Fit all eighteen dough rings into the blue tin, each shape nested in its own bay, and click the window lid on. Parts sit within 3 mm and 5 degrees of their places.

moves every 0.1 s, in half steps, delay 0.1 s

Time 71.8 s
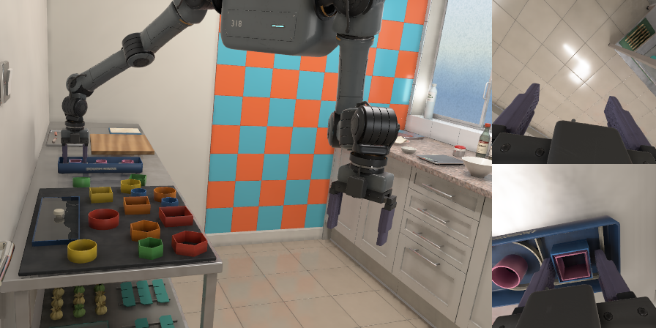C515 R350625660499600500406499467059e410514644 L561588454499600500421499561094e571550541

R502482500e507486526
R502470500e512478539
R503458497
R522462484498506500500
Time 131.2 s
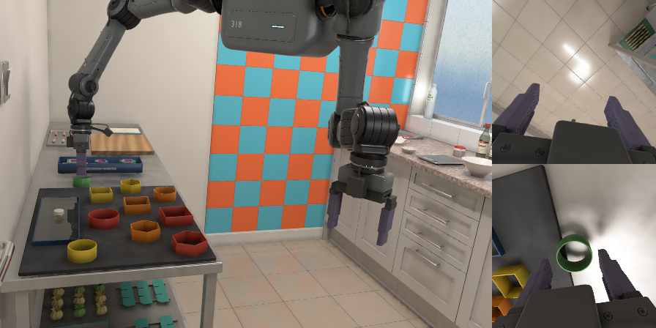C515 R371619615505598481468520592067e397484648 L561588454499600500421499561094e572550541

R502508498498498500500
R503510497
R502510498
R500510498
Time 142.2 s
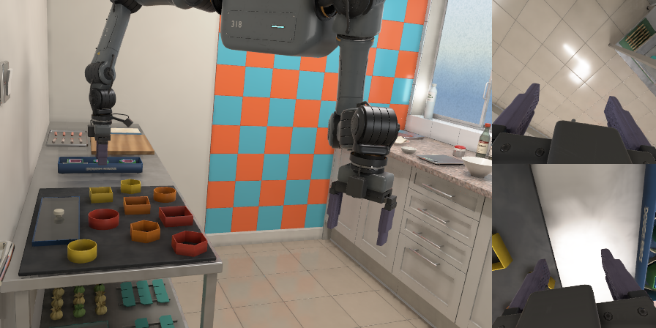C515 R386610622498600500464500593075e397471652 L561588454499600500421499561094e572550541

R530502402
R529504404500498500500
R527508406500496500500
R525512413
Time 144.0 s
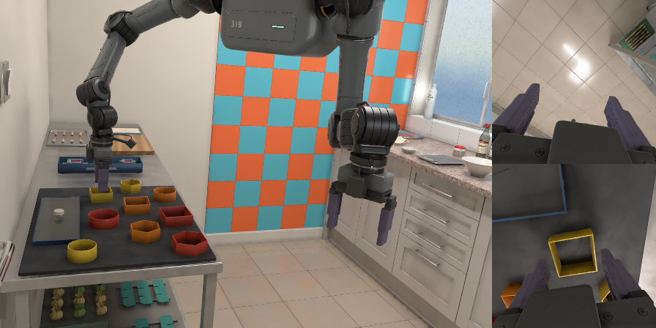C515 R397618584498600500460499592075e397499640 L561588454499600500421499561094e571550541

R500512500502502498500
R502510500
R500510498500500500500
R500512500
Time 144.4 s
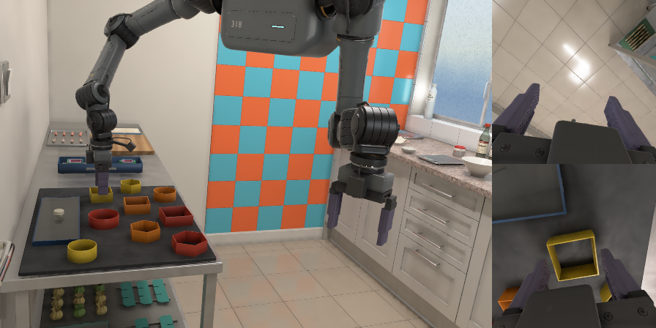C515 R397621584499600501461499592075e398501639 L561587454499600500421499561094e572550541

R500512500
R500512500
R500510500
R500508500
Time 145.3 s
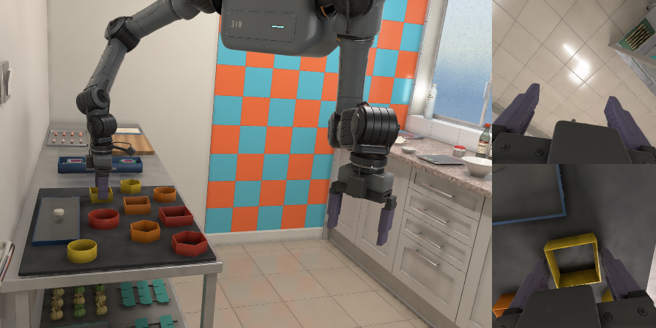C515 R398624584499600501461499592075e398503638 L561588454499600500421499561094e572550541

hold
R500500500500500500497
hold
R500500502500500500497
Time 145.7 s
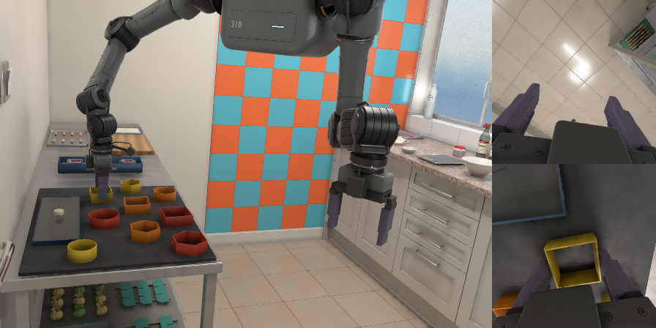C515 R397624584499600501461499592069e398503638 L561588454499600500421499561094e572550541

hold
R500500500500500500497
hold
R500500498500500500497
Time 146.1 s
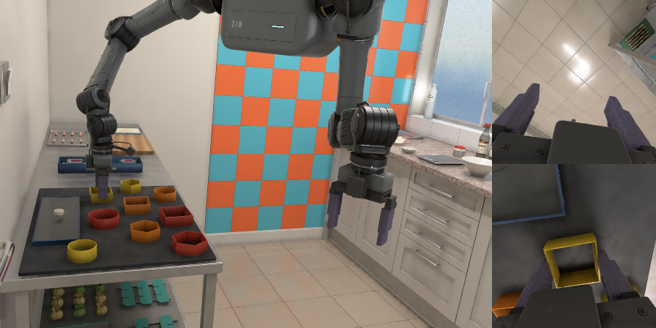C515 R397624584499600501461499592064e398503638 L561588454499600500421499561094e572550541

R500500500
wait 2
R500490500
R500478500
R498466500
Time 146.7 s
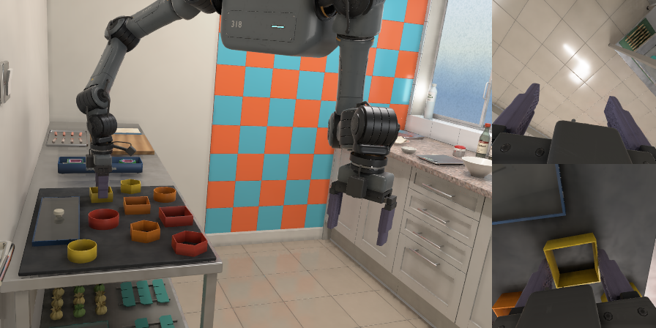C515 R398623584499600501461499592064e398503639 L561588454499600500421499561094e572550541

R498456502
R494452511
R487454524
R471464547500502500500
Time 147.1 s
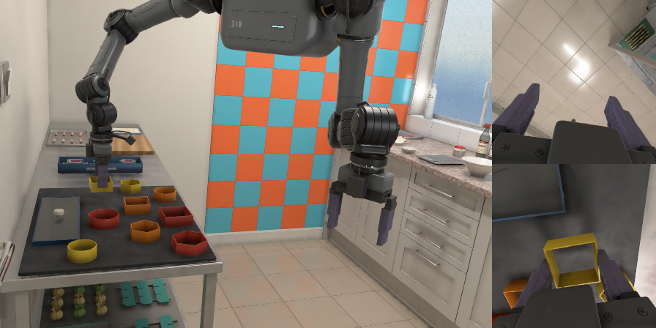C515 R397614585499600501461499592064e397496641 L561587454499600500421499561094e571550541

R459474567
R452482578
R449486581500502500500
R449488585500504500500
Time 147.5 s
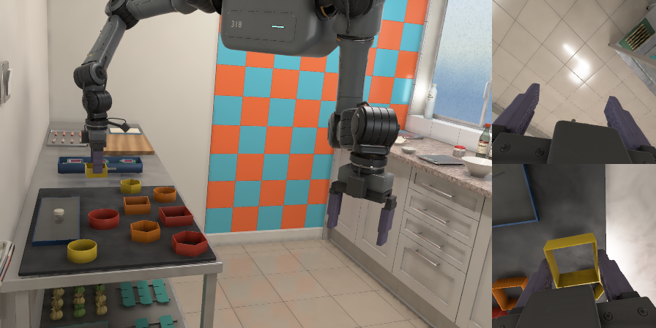C515 R389608598499600501462499592064e396483647 L561588454499600500421499561094e571550541

R449490585
R447494585500502500500
R449496583
R449498583500502500500
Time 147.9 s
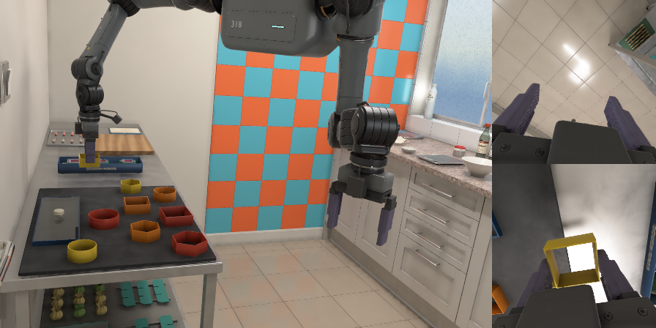C515 R377606617499600501464499593064e397473651 L561588454499600500421499561094e571550541

R449500585
R451502585500504500500
R449504585
R448506587
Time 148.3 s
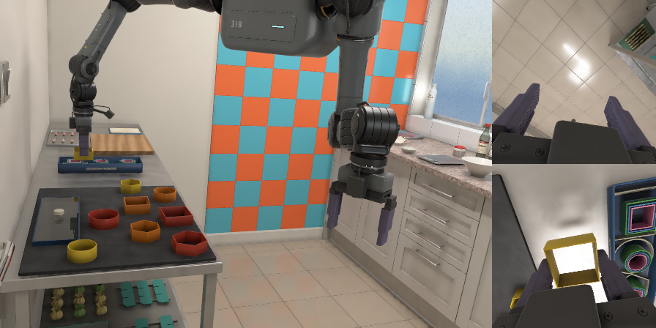C515 R365606636499600501465499594064e397470652 L561588454499600500421499561094e571550541

R451510583500502502500
R456512572
R464514562500502500500
R474518543
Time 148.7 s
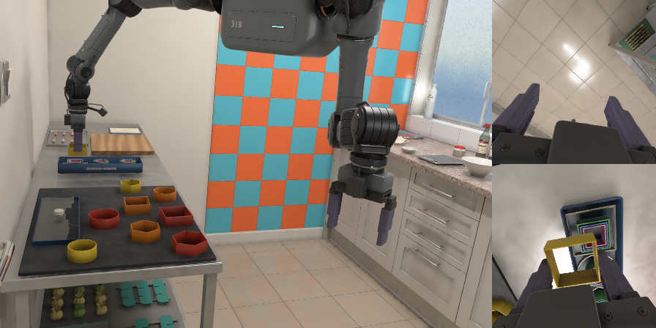C515 R354608654499600500467499594064e398475652 L561588454499600500421499561094e571550541

R483522529
R491522512
R497520503
R500518500
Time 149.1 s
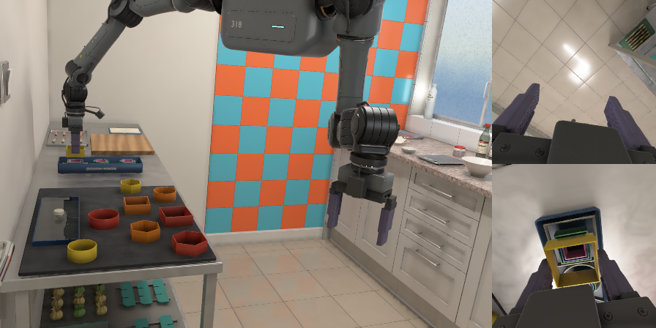C515 R350612661499600500467500594064e398483651 L561588454499600500421499561094e572550541

R500516500
R500510498
hold
hold
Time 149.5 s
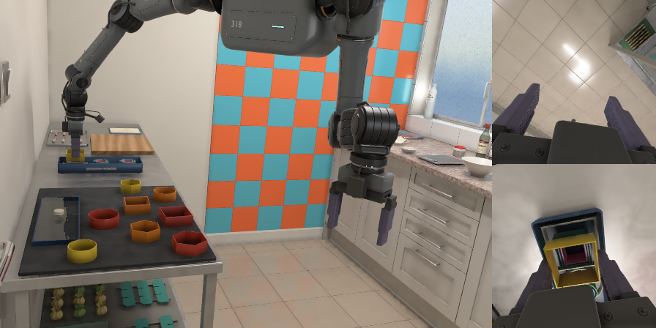C515 R350616661499600500467499594064e399487650 L561588454499600500421499561094e572550541

hold
R500504500
R498508500
R500512498
R500512500
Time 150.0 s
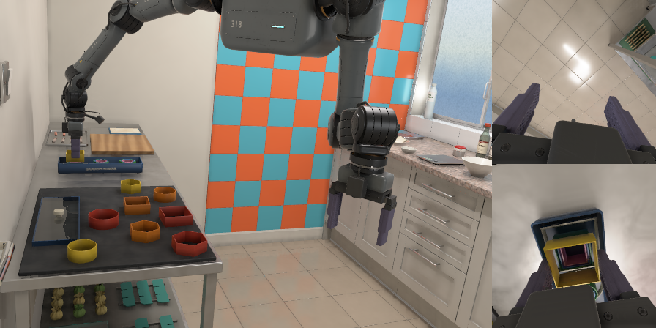C515 R350616661499600500467499594064e399488649 L561588454499600500421499561094e572550541

R500510502
R500510500
R500510500
R500510500
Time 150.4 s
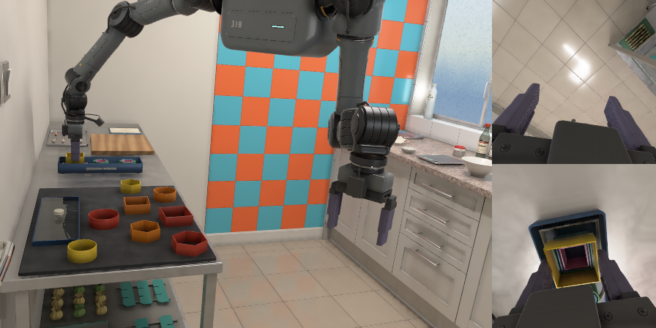C515 R350619661499600500467499594064e399491649 L561588454499600500421499561094e572550541

R500510500
R500510500
R498510500
R498510500
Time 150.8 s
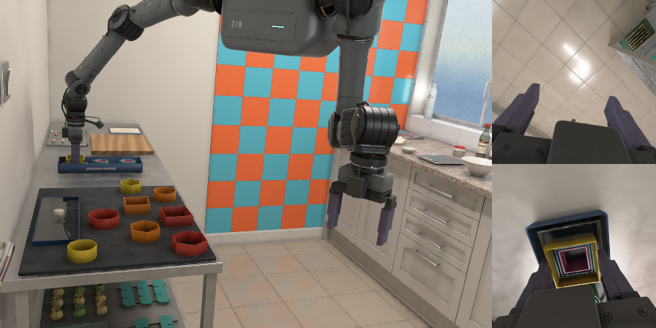C515 R350621661499600500467499594064e400494648 L561588454499600500421499561094e572550541

R500510498
R500510500
hold
hold
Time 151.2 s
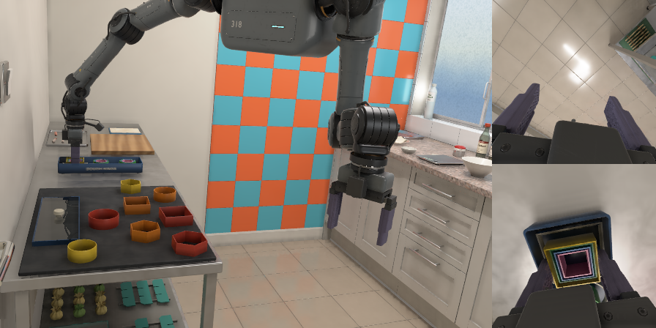C515 R350624661499600500467499594064e400497646 L561588454499600500421499561094e572550541

hold
R500500500500500500496
R502502500500500500509
hold
R500502500
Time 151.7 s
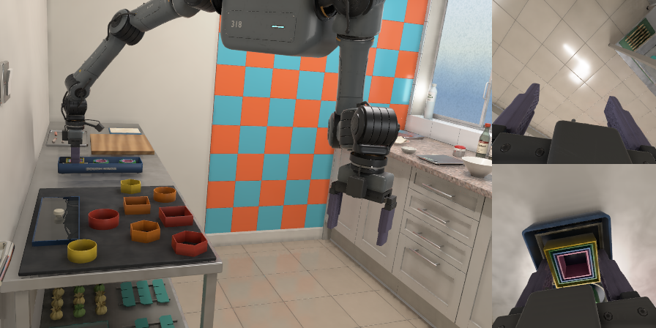C515 R350624661499600500467499594063e400497646 L561588454499600500421499561094e572550541

R500502500
R500504500
hold
R500502500
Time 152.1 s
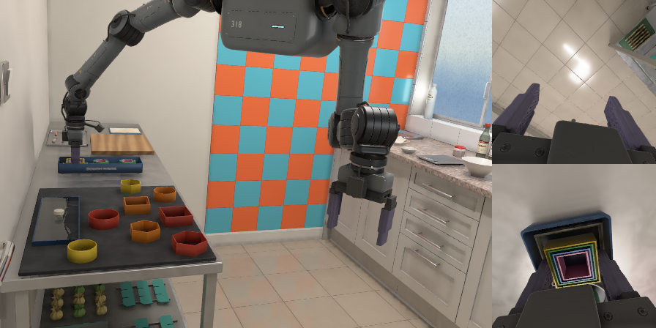C515 R350625661499600500467499594064e400498646 L561588454499600500421499561094e572550541

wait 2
R500502500500500500514
R500502500500500500504e495496497
Re495494497
hold
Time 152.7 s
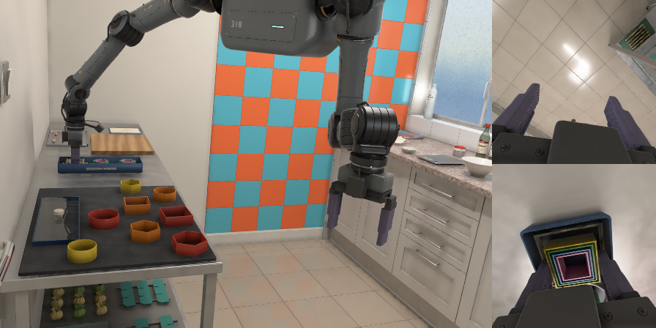C515 R350625661499600500467499594064e400498645 L561588454499600500421499561094e572550541

hold
hold
hold
hold
R500490500
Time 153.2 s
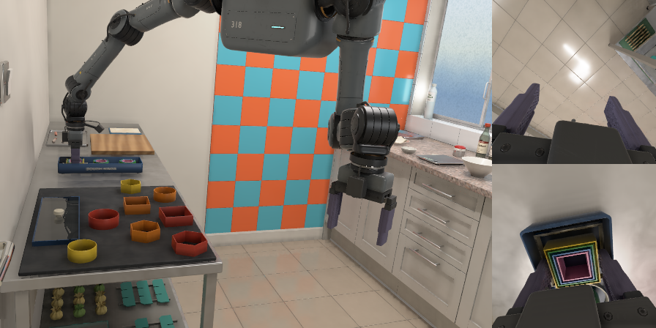C515 R350625661499600500467499594068e400497645 L561588454499600500421499561094e572550541

R500478498
R500464500
R504456499500500500507
R518458485500496500500
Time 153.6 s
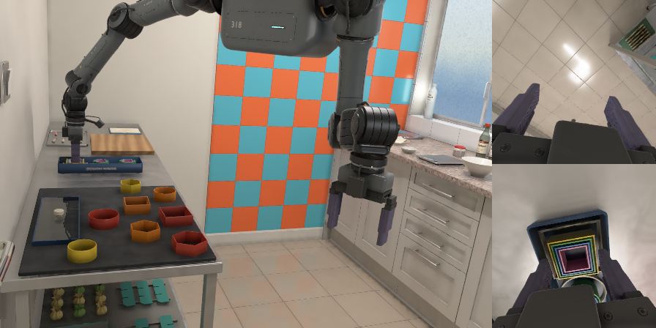C515 R350619660499600500467499594068e399492648 L561588454499600500421499561094e572550541

R537468469500492500500
R555476455498488500500
R567482445498486500500
R572486440500484500500
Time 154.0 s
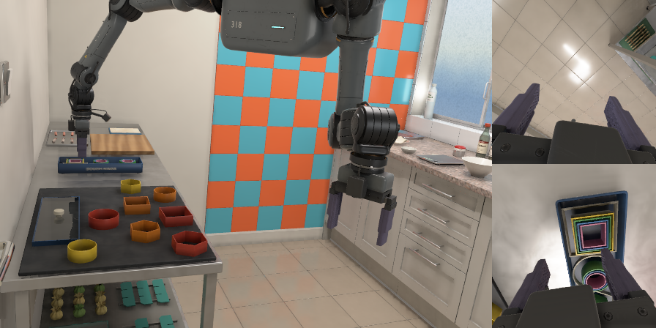C515 R360612653498600500461499592075e398478652 L561588454499600500421499561094e572550541

R577490439500484498500
R579494439500484498500
R579496439500484500500
R577496439498484500500
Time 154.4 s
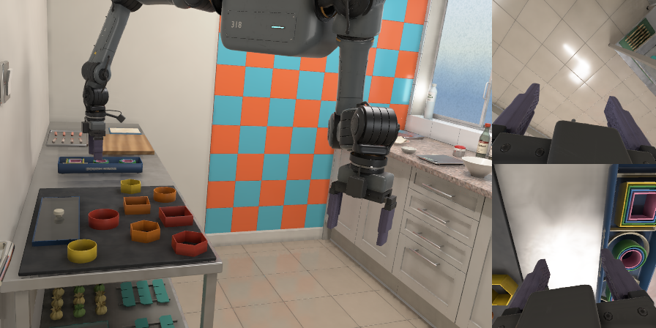C515 R377610639498600501449499586075e398470652 L561588454499600500421499561094e572550541

R575498439498482500500
R574502441500482500500
R577504439500484500500
R577508437500484500500
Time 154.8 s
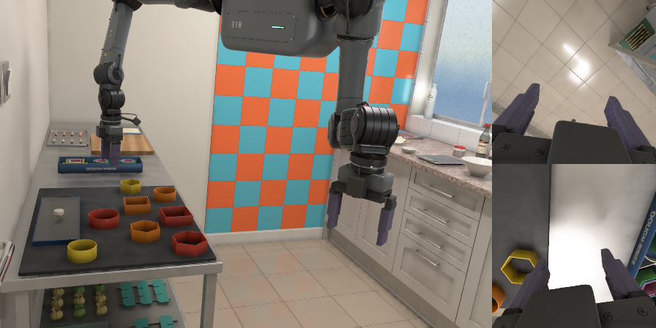C515 R394610626498600500439499579075e398469652 L561588454499600500421499561094e572550541

R572510440500484500500
R565512447500486500500
R555516455500488500500
R540520466498490498500
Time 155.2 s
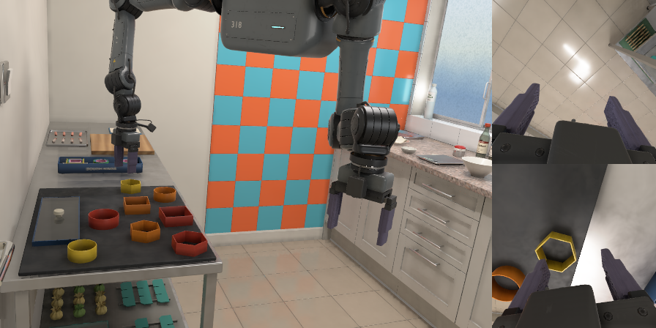C515 R409612613498600500430499571075e398477652 L561588454499600500421499561094e572550541

R525522479500494498500
R512520490500498500500
R505518497
hold
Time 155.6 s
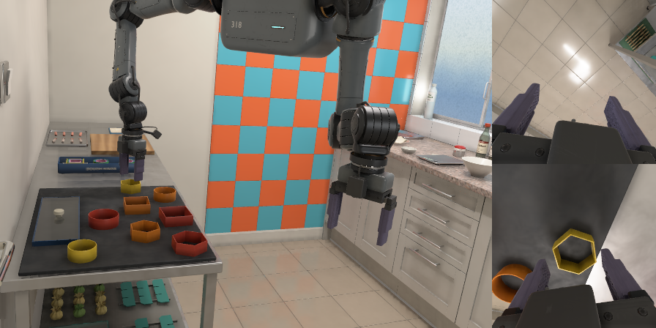C515 R414617609498600499427499568075e399484651 L561587454499600500421499561094e572550541

R500504500
hold
hold
hold
R500504502
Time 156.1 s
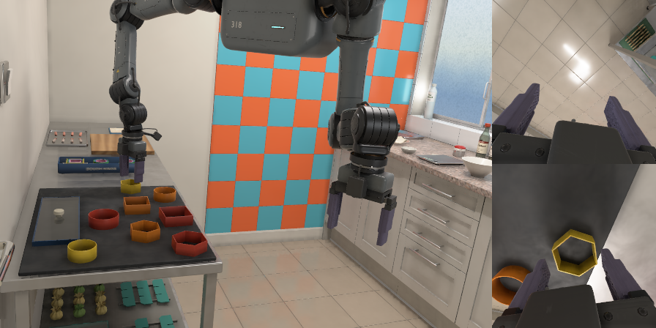C515 R414618609498600499427499569075e399486650 L561588454499600500421499561094e572550541

R500508502
R500510502502498500500
R500512500
R500512500
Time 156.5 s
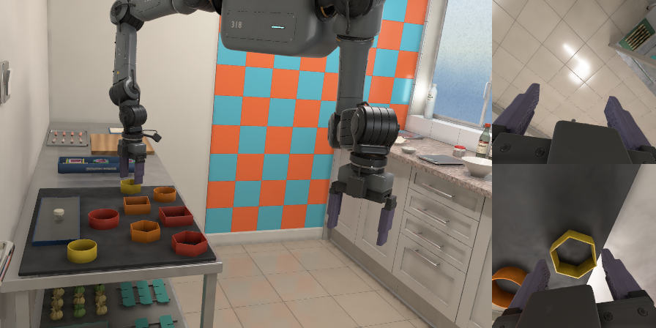C515 R414620610498600500427499568075e399487650 L561588454499600500421499561094e572550541

R502510500
R502510500
R500510500
R500512500
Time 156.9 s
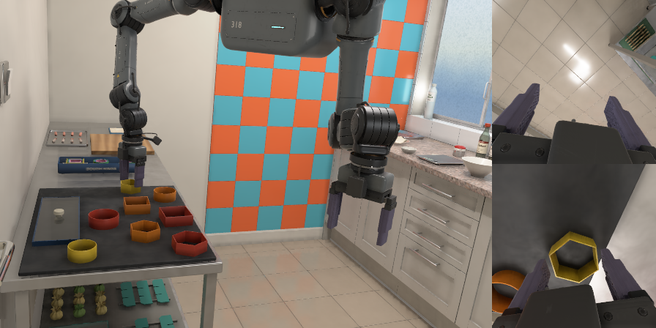C515 R414622610498600500427499568075e399489650 L561588454499600500421499561094e572550541

R500510500
R500506500
hold
hold
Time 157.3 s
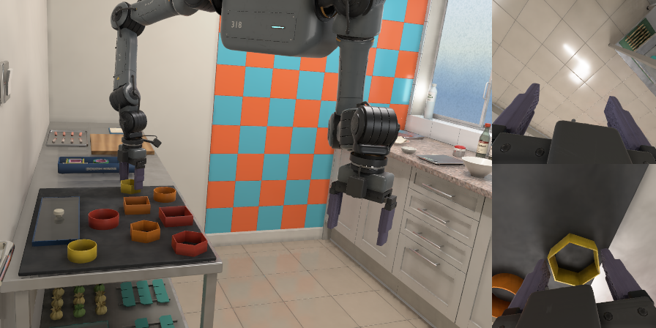C515 R414624610498600500427499568075e400491649 L561588454499600500421499561094e572550541

R500500500500500500497
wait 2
R500500500500500500497
hold
R500500500500500500497
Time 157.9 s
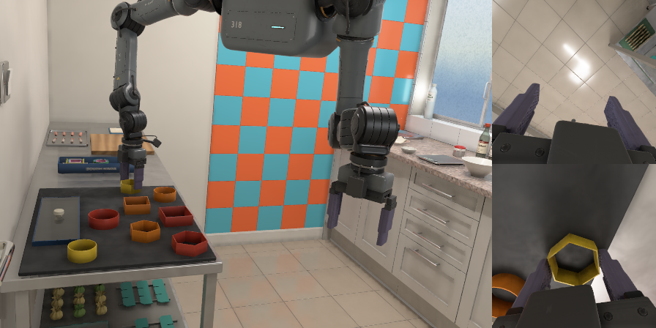C515 R414624610498600500427499568069e400491650 L561588454499600500421499561094e572550541

hold
R500500500500500500497
hold
R500500500500500500497
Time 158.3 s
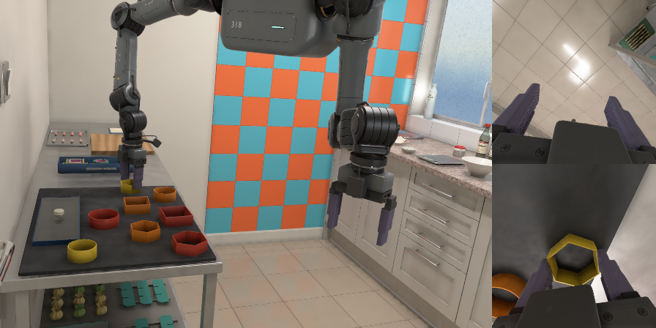C515 R414624610498600500427499568064e400491650 L561588454499600500421499561094e572550541

hold
hold
R500500500500500500497
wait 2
R500490500
R500478500
R500464502
R499456504
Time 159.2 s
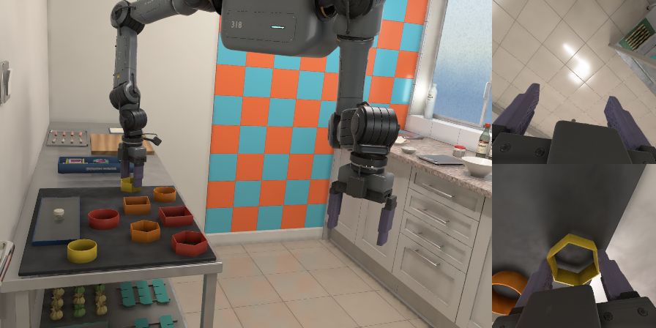C515 R414622610498600500427499568064e399489650 L561588454499600500421499561094e572550541

R495452513500504498500
R490456526500506498500
R484464554500512500500
R479472577500516500500
